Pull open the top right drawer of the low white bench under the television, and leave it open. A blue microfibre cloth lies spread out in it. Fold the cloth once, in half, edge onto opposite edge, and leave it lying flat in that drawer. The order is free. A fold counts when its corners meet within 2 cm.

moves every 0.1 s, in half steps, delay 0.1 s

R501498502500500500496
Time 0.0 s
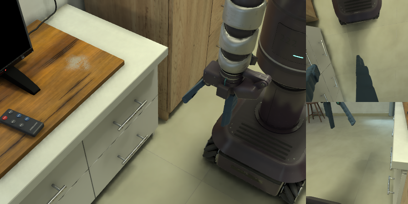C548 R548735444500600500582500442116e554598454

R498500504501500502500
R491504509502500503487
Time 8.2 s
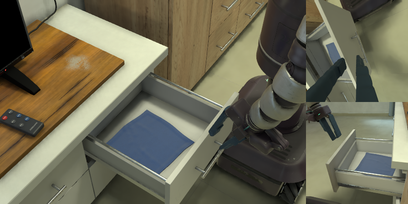C548 R549755440472591529559540430036e586626425

R450476521486532492500
R446484522487532494500
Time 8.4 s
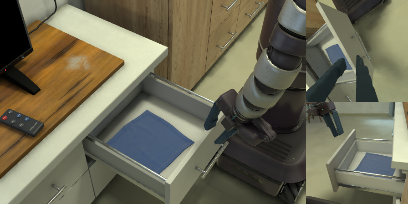C548 R544751441480595526553532422036e575619429

R444486524488532493500
R442488523487534494500
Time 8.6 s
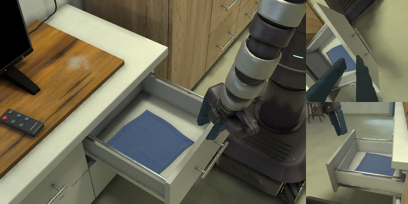C548 R538749443486596523544527414036e565616434

R443490522486534497500
R447496520486534497500
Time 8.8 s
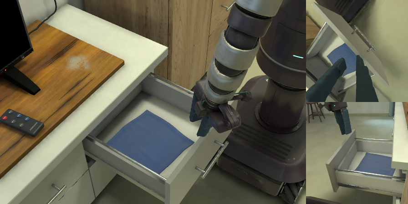C548 R532748446492598520533521408036e554615440

R447502521486534498500
R447510520487534502500
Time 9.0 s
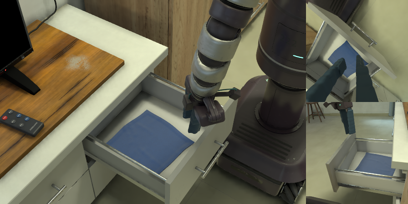C548 R526748448496599515520516403036e546614447

R447516521488534502500
R449520521488534503500
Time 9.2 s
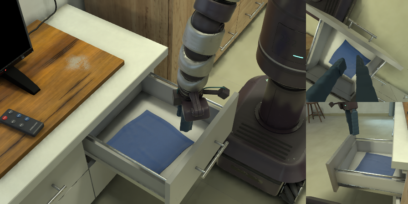C548 R520749450498599511508511401036e539615453

R452522522490534504500
R455524523490534505500
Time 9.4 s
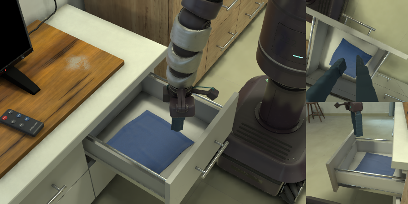C548 R514752452499600507494507400036e533617459

R453522524489536505500
R449520522487536505500
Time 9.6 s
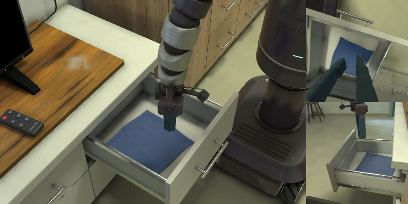C548 R509755455499600504481503402036e528621463

R451520519489534505500
R455520517491532505500
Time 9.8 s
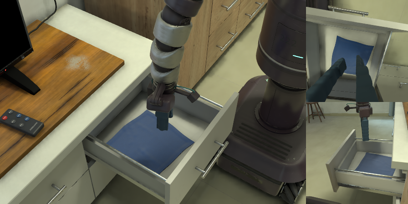C548 R503757457498600499468499405036e524623469

R464518517491526504500
R475512512493518503500
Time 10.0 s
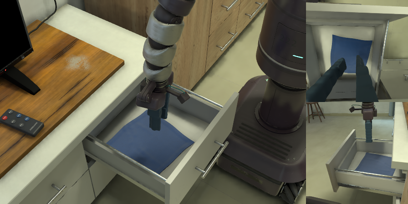C548 R498760459497600496456495410036e521626473

R485504506496512505500
R494498501
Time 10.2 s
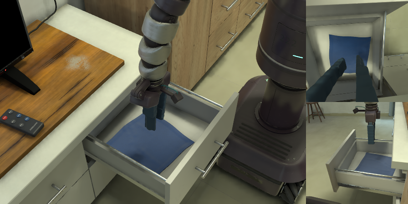C548 R495762461497600493449493414036e519629477

R497496499
hold
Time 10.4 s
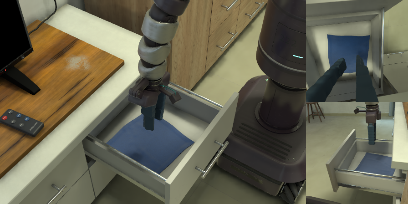C548 R494762461495600493447491415036e519629477

hold
hold
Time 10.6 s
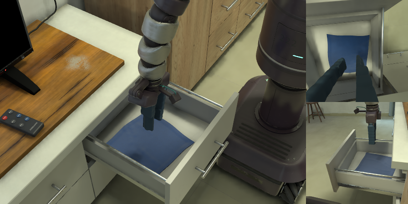C548 R493762461495600493448491415036e519629477

hold
R503494501
R504494500
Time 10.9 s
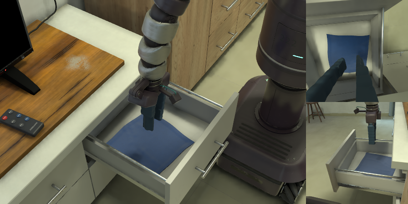C548 R493762461495600493448491415036e519629477

hold
hold
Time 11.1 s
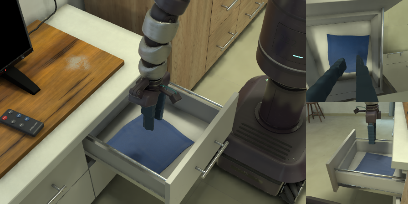C548 R494762461495600493448491415036e519628477

hold
hold
R500504500
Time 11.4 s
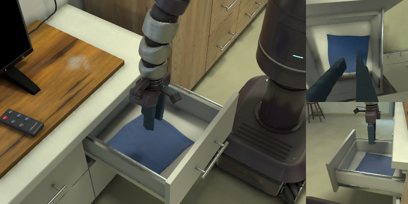C548 R494762461495600493448491415036e519628477

R500512500e499518498
R502512499
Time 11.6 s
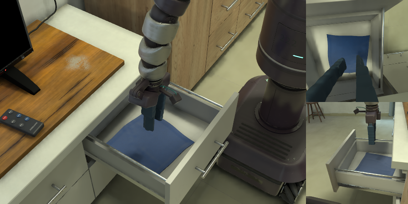C548 R494763461495600493448491415036e519629477

hold
hold
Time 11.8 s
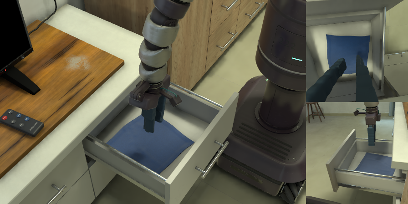C548 R494765461495600493448491415036e519631477

R501498502
hold
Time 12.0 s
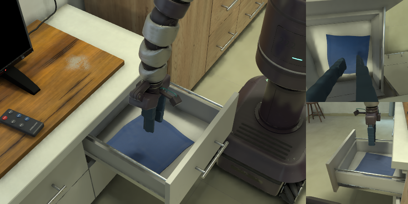C548 R494764461495600493448491415036e519631477

hold
R493508497501502502500
R481522492501506502500
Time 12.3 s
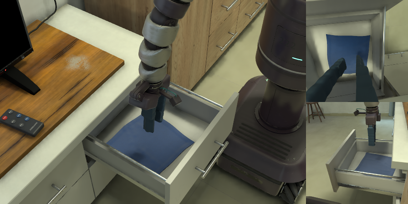C548 R494765461495600493448491415036e519631477

R465544489500510504500
R451564486503514508500
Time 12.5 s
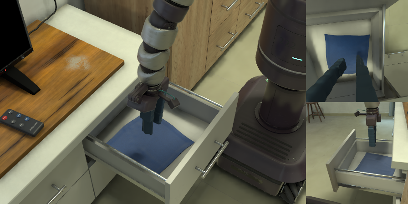C548 R492767460495600494446492416036e518634476

R443576483502516511500
R446582482504516512500
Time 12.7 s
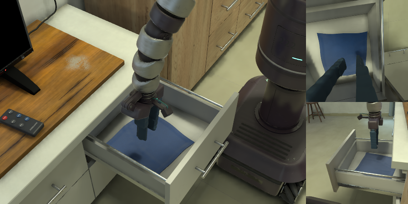C548 R486774459493600495442492419036e517643473

R446576485502516513500
R454568488502514512500
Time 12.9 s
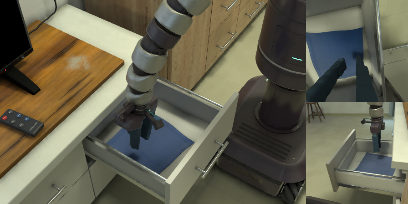C548 R480783456491600497437492422036e517654470

R468556493499508511500
R485544498
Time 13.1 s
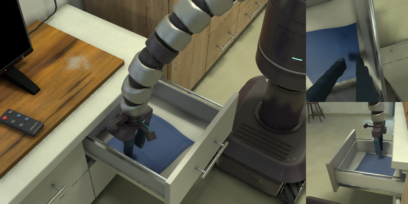C548 R475791455489599499434492426036e518666468

R494532500
R494514500
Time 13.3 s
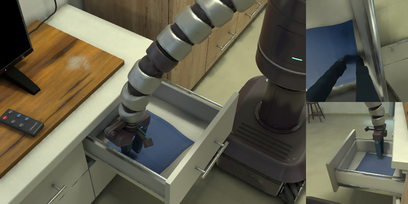C548 R473797455487599499433491426036e519673468

R500506503
hold
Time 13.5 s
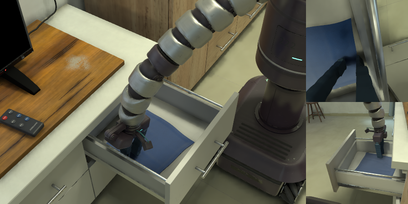C548 R472799454486599499433489426036e520675468

hold
hold
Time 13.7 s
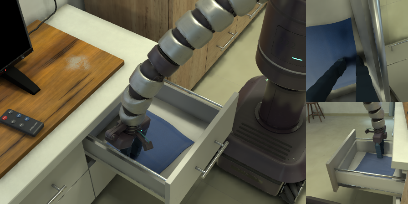C548 R472799454485599498433489427036e520675468

hold
hold
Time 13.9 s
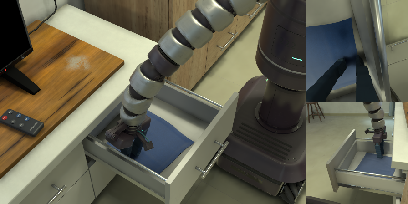C548 R472799454485599498433489427036e520675468

hold
R499496501
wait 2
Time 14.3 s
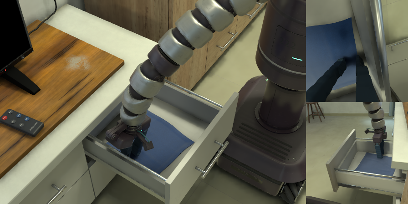C548 R472799454485599498433489427036e520675468

hold
R503498503
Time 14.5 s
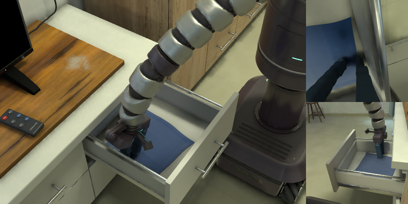C548 R472799454485599498433489427036e520675469

R501502504501502501500
R501502504
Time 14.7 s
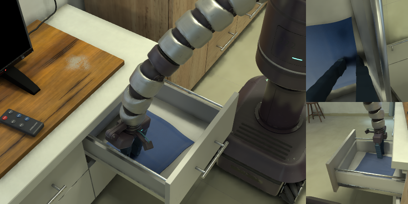C548 R472800455485599499433489427036e520675469

R501502501
R501502499
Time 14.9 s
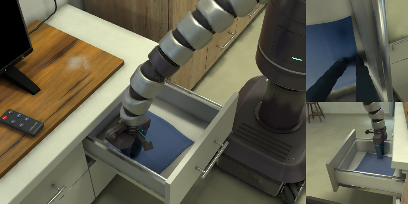C548 R472800455484599499432489427036e520676468

R501502499
R501502501
